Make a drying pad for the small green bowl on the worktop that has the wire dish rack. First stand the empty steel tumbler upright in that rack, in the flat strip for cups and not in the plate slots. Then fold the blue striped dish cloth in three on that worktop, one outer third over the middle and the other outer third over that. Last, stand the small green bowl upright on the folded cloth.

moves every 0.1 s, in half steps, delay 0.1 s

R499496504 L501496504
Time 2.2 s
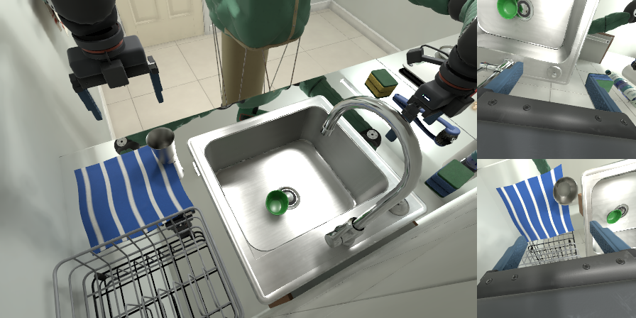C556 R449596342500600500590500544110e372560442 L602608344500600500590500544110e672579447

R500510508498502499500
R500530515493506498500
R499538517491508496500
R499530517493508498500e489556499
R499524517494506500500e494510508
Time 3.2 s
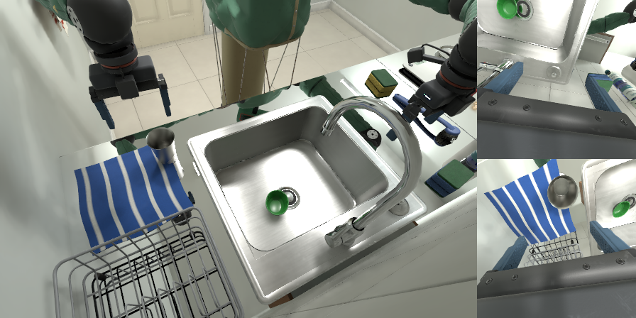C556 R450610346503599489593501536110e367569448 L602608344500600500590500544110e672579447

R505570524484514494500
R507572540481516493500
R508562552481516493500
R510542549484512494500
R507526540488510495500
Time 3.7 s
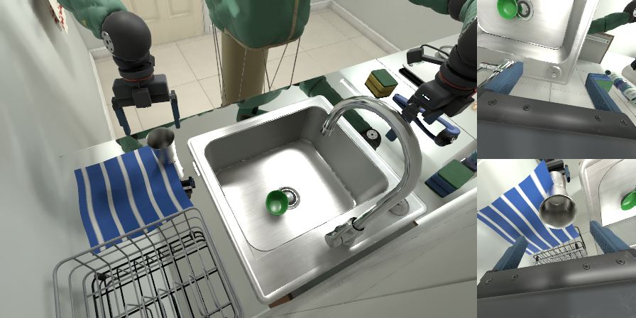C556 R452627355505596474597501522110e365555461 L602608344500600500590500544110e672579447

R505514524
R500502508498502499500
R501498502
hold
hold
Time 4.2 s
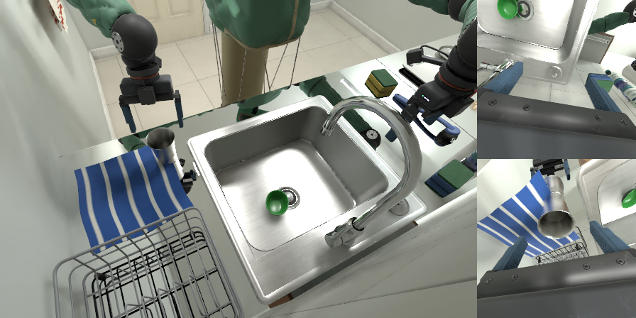C556 R453631358506595469598500519110e365550466 L602608343500600501590500544110e671579446

R501494504
R501494504
R501492504
R501492504
hold
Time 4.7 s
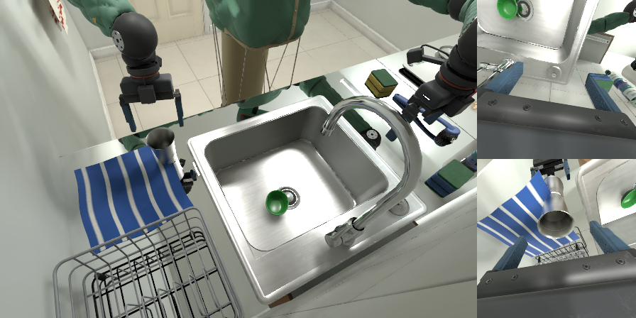C556 R453630359506595469598500519110e365550466 L602608344500600500590500544110e671579446

hold
R501516498500500500495
R503540489500500500487
R504552484
R504550484500500500483
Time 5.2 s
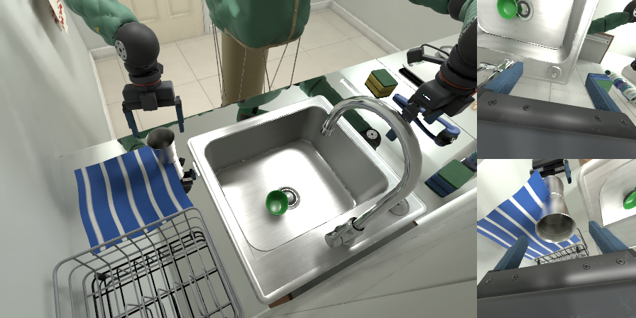C556 R453636357506595470598500519097e365552464 L602608344500600500590500544110e671579446

R503542489 L501498504
R504534491
R503516497
hold
R501496504
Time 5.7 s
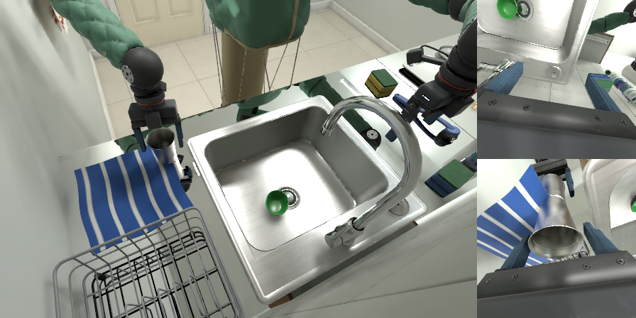C556 R454645354506595470598500519090e365558458 L602608344500600500590500544110e672579447

R501496502500500500478
R501498502
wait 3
R501496504500500500493
R501496504500500500504
R499498502
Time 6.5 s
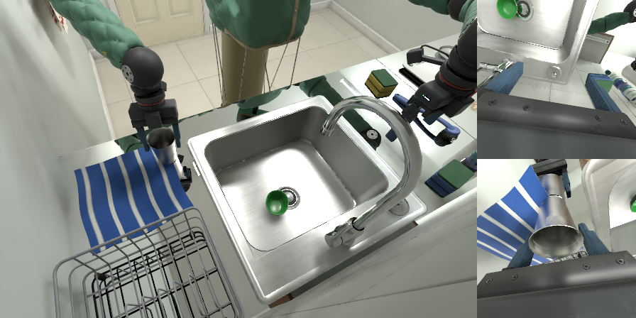C556 R454645354506595470598500519074e365558458 L602608344500600500590500544110e671579446

hold
hold
hold
R502472501
R504444501
R504418501
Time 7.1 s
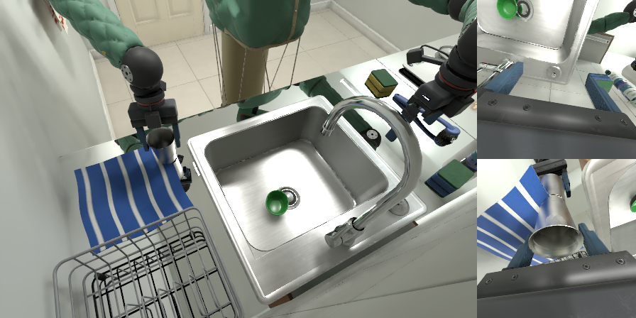C556 R454644354506595470598499519074e365558458 L602608344500600500590500544110e672579446

R504402501
R506394498
R506394492
R505400474499500502500
R506416457
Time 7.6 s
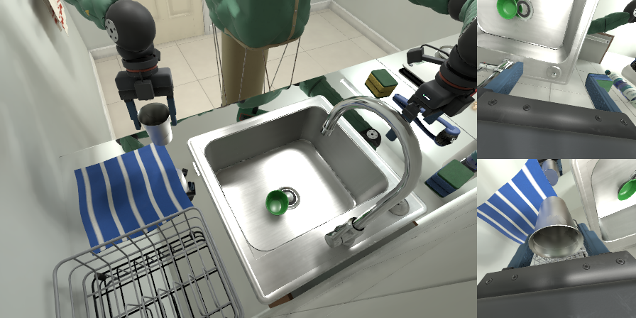C556 R455618352506595470598500519074e365556461 L602608344500600500590500544110e672579447

R505448459
R502478470
R503490480
R503490482
R503490482 L502494506
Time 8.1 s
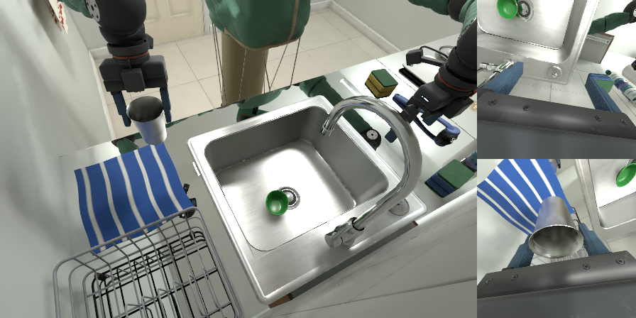C556 R456607342505595470598501519074e366566451 L602608343500600501590500544110e671579446

R501492481
R499494482500498500500e512602449
R497494482 L501498502
R497494476500500500500e541684418
R499496469e559692408
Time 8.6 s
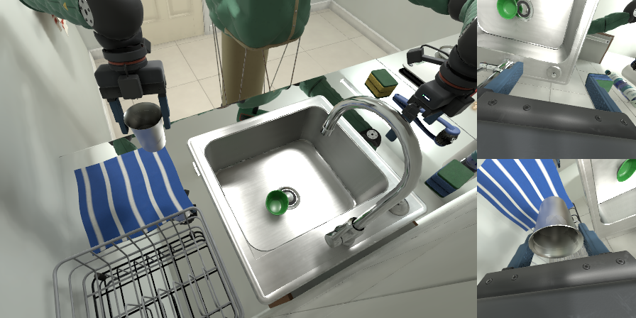C556 R457605336506595470598500520074e368582441 L602608344500600500590500544110e671579446

R505500465e558640425
R506498463e555588437
R506494463
R505494445
R506494417 L499496504
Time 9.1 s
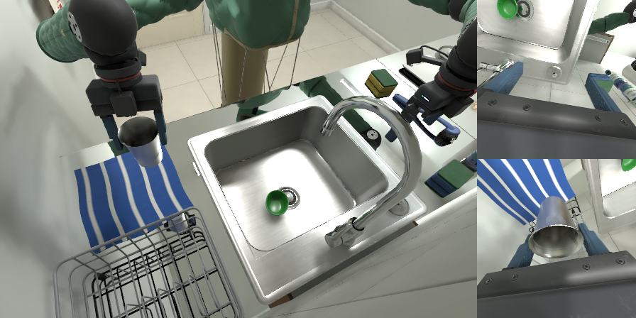C556 R457605325506595470598500520074e380611425 L602608344500600500590500544110e672579447

R507496400
R508496396 L500498500
R507494400
R507492402
R506500405e569488443 L500494508
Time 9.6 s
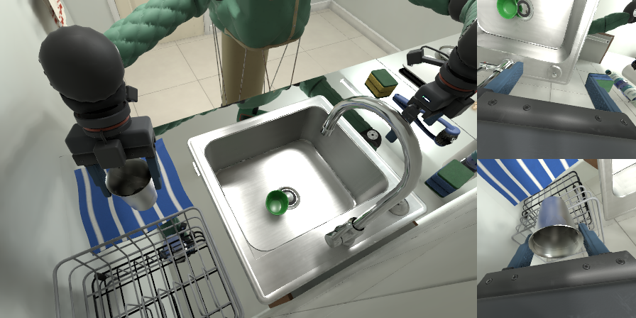C556 R458605298506595471598500520074e400620406 L602608343500600501590500544110e672579447

R506514411e554478456
R502522427
R503528451
R500518477 L501498502
R498506494
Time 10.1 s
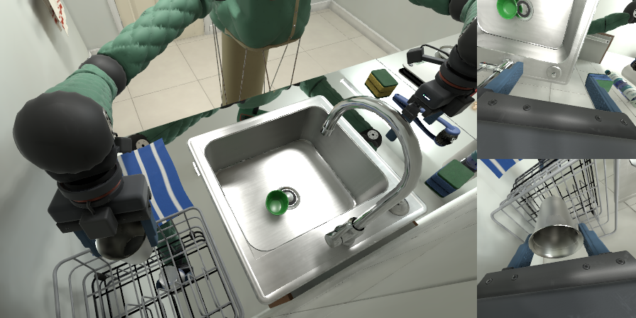C556 R460610276505595470598501520074e412617395 L602608344500600500590500544110e672579447

hold
hold
hold
hold
hold
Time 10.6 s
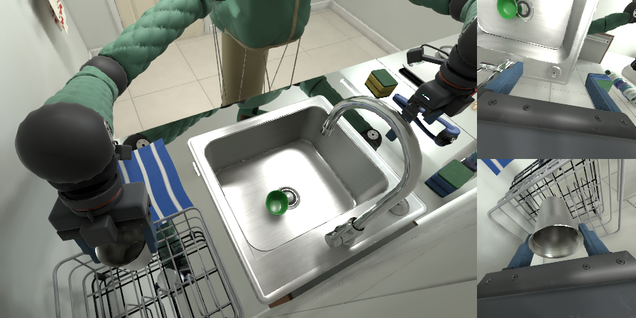C556 R459611275505595470598501520074e412618395 L602608344500600500590500544110e672579447

hold
R499496504
hold
hold
hold
R501520504
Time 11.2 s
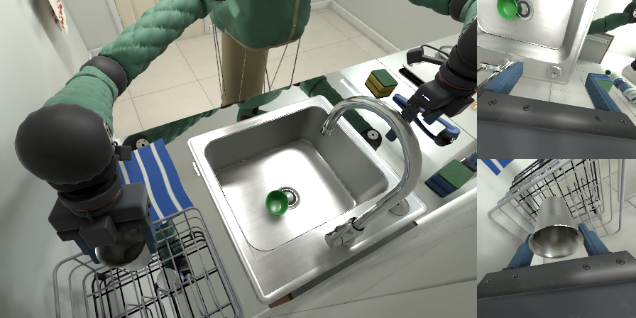C556 R459611275505595470598501520074e412618395 L602608344500600500590500544110e672579447

R501546504
R499564502
R501574502
R501576504
R501570504
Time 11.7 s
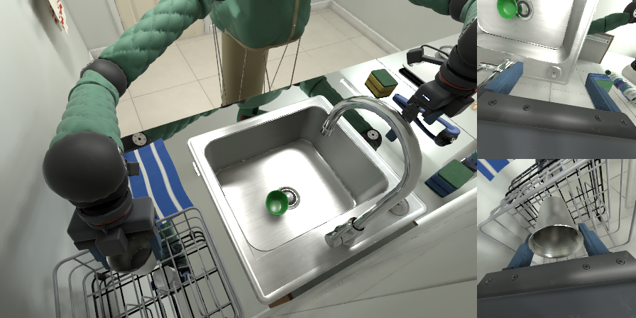C556 R459625275505595470598501520074e409623399 L602608344500600500590500544110e672579447

R499548504
R501530504
R501518504
R501514504500500500524
R499506502
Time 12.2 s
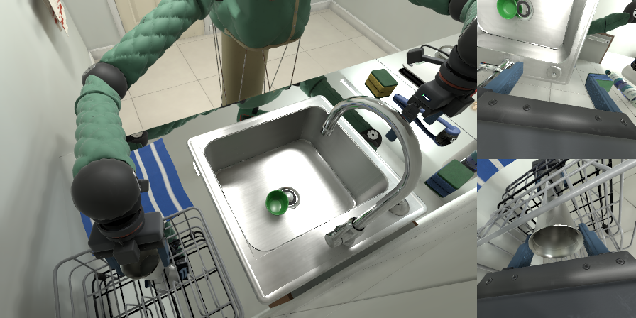C556 R459639275505595470598501520074e407628402 L602608344500600500590500544110e672579447

hold
hold
hold
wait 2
R501494504
hold
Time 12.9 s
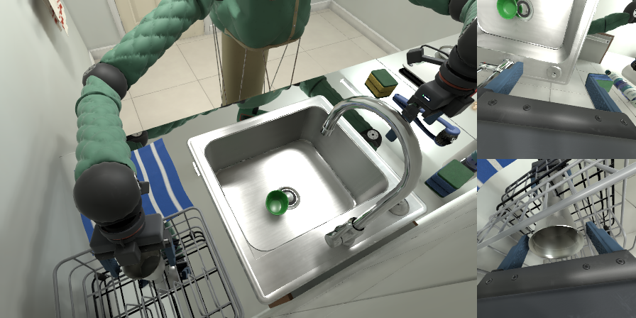C556 R459640275505595470598501520098e407628402 L602608344500600500590500544110e672579447

R501494504
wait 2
R500480506 L484502525501496504489e495488497
R498462509 L464508550504490507470e506488507
R498444513 L449512571505484511500e510510506
R497436518 L434518583508482514460e512536505
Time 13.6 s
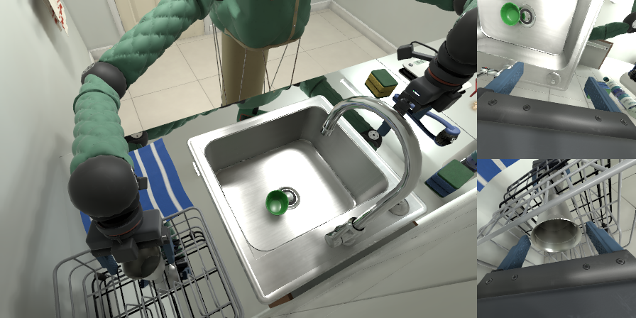C556 R459635276505595470598501520098e407627402 L597609350497600502587502549098e674577449

R493442527500506500500 L429520585509480516472e509544502
R485452535500512500493 L422522585509478518469e506544500
R478468546502518499500 L418522575509478518500e499542496
R472476554501524498487 L411524569511478518491
R469484559501526498500e466494526 L401524561511478518500
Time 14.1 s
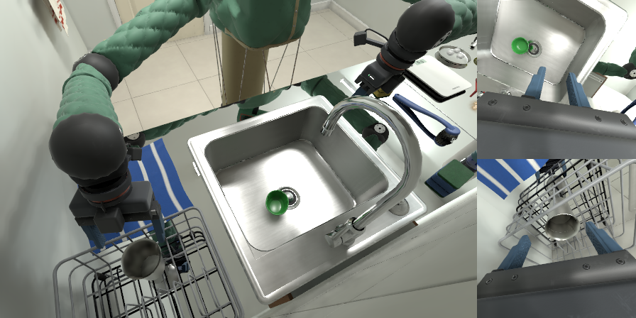C556 R454623286502595470600500507085e400622406 L574617374479597508574510567030e679587451

R467488559502526499494e465488529 L396522550509478518500
R465494560504526499500e465490531 L394522538509478518500
R464500556504524499494e464488533 L394526530510478520500
R457508554502520499500 L393524518509480518500
R451516554502518499494 L391524510509480516500
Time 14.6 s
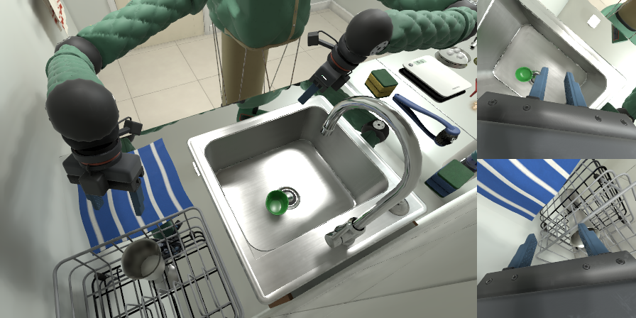C556 R445622300496596472599499485073e389617415 L547623383463592511558514580030e673595446

R446522551502516499500 L391520506509480516500
R446526551502516499494 L388522503509480516500
R447528548502514499500 L394522499507480517500
R447528548502514499494 L393524497507480517500
R445528549500516500500 L392522493507480517500
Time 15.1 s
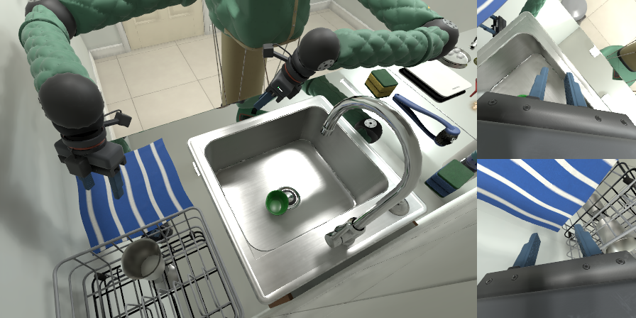C556 R431631313492596474596500470055e373600433 L517630383448585510540513591030e657605438

R447526548499514498494 L393522491507480517500
R445526547501514498500 L392524487507478517500
R447528546502516499494 L394526485509478516500
R447528546502516499500 L395526480508480514500
R445530549502514499494 L394528478506480515500
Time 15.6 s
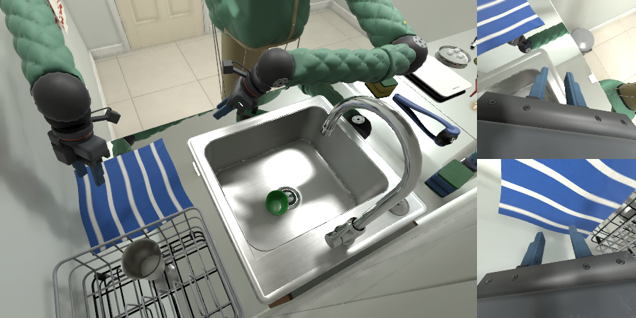C556 R416639325489597476590500456043e367565450 L487638380435576506519509598030e638616431

R445528549502514499500 L395528476507478517500
R447526548500516500495 L397528475507478517500
R454524544500514500500 L401526474506480515500
R461522538502512499500 L408524476506482515500
R468516528502510499500 L426520480504484513500
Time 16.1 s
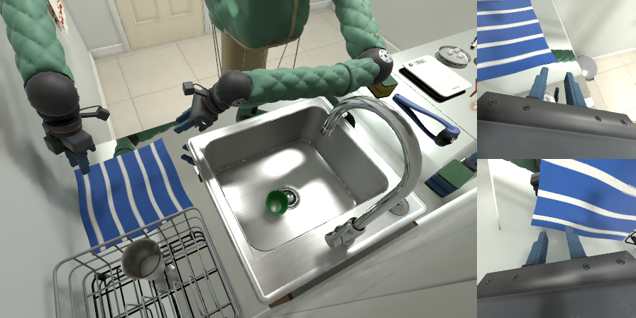C556 R402648337487597479583499445032e367551460 L458646373425566499500502600030e615625428

R479510521500506500500 L448514486502488508500
R489502513 L475504493501494504500
R498496507500502500497 L494498500
R503494503500500500497
R502496501500500500500
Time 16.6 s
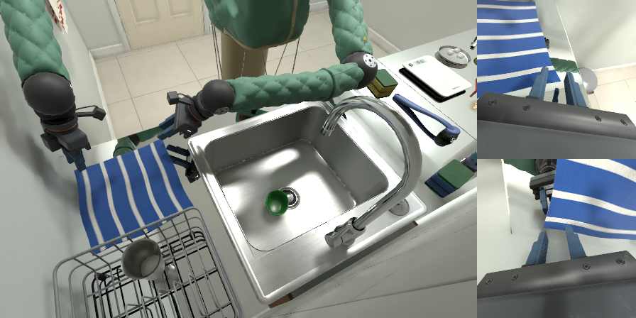C556 R398651341486597480581500441031e367547463 L448649370421562495493500600030e605629428

hold
L501498502
hold
R501496504
hold
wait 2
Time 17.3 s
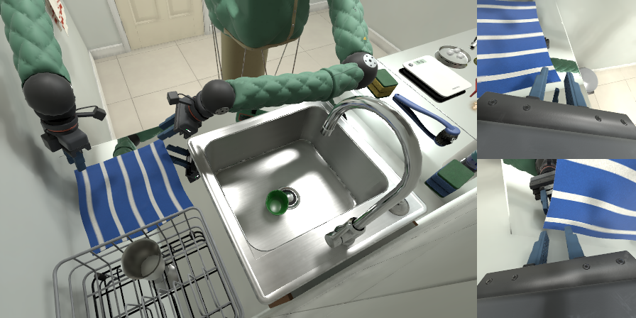C556 R398651341486597480581500441029e367548463 L449649370421562495493500600030e605629428

L501496504
R501496502 L502494506
hold
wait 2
R496514501 L489514497
R491532498 L476532490500498500500
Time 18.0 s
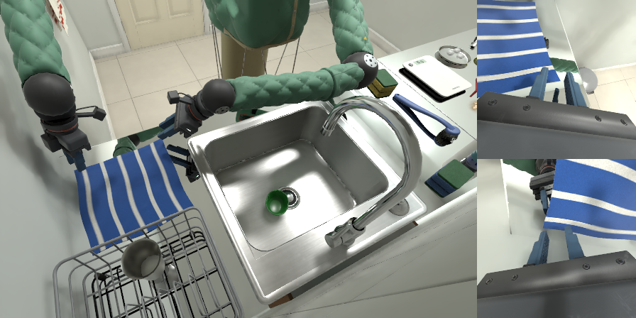C556 R398651341486597480581500441029e367548463 L448649370421562494493500600030e605629428

R491536498 L473538491
R492528500 L479532493
R497520503501500502500 L491524498
R501514504 L499518502
R504506505 L503510503
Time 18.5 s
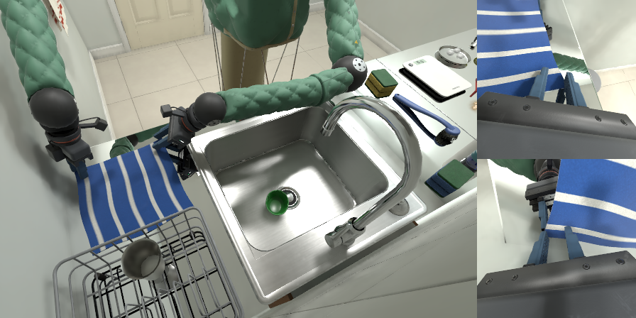C556 R395660340486597481581500441029e366551460 L443659368422562494492500600030e599633429

R503504503
hold
hold
L499502502
R501502502500500500490 L499502502499500498490
R501502502500500500490 L498502501499500498490
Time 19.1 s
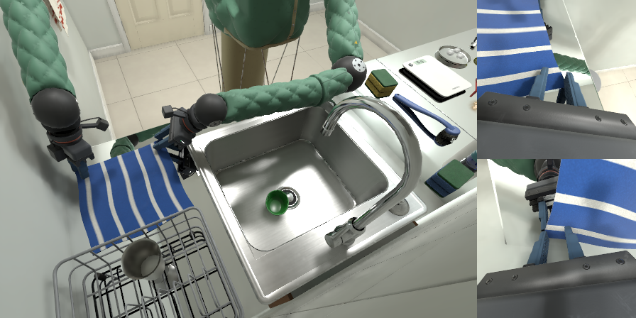C556 R396660340485597481581500441029e366552460 L443659368421561494492500600030e599634429

R503502503500500500490 L498502501500500500490
R503502503500500500490 L498502501500500500490
R504502505500500500490 L498502501499500498490
R504502505499500498491 L498502501499500498491
R501502504500500500495 L501502502499500498495
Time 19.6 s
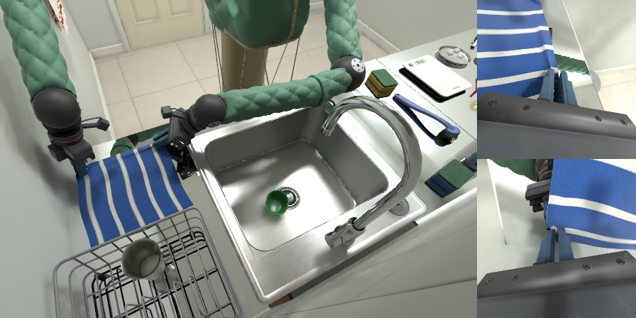C556 R396660340486597481581500441008e366552460 L443659367421561494493500600010e598634429

L501502502499500498495
L501502502499500498495
hold
hold
R501502502500498500490
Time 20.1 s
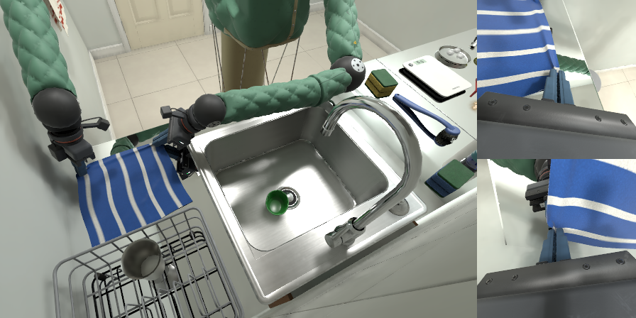C556 R396660340485597481581501441003e366552460 L442659367421561494493500600002e598634429

hold
hold
R495484518498502499500 L492484515
R491464527500502500500 L486464523
R501446512508500506500 L496444507507500504500
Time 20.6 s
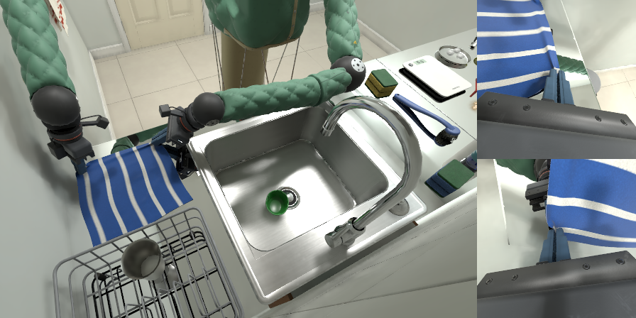C556 R395659342486597480581500441002e366550461 L441657369421561495493500600002e598634429

R516444485517500510500 L515442481517500510500
R530466458522500512500 L531466456522500512500
R534492445520500513500 L535494442520500513500
R532518443515500508500 L535516442515500508500
R528526446507500504500 L534524451507500504500e478508502
